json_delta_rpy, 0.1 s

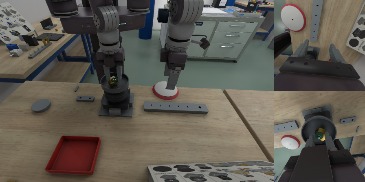R 409 -28 173, 0 0 -100, -34 -94 0, 38. L 531 161 212, 0 0 -100, 94 -35 0, 70. Base. Camera 851 -71 499, -69 23 -68, 30 95 2

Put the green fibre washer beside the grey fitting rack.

{"right": {"position": {"x": -0.2, "y": 0.0, "z": -0.8}}}
